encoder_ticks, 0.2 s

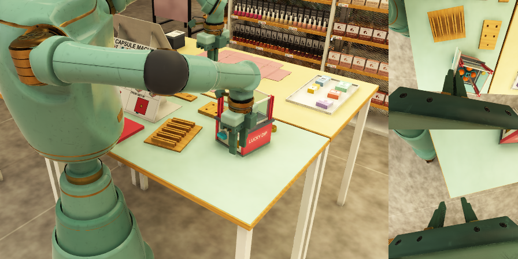R joints 99 24 -114 85 -106 81 -108, 507 -130 223, 0 0 -100, 61 80 0, 37. L joints 112 47 -111 111 128 -96 46, 428 217 319, -1 1 -100, 71 71 0, 3. Torso joints 414. Base. Camera 437 -1048 831, -5 85 -52, 100 5 0
3180,2321,748,3013,843,2975,823,37,3324,2579,789,3315,3507,960,2566,3,414,0,0,2048

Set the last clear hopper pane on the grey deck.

3180,2320,748,3012,843,2975,823,37,3307,2512,811,3204,3533,946,2507,0,414,0,0,2048
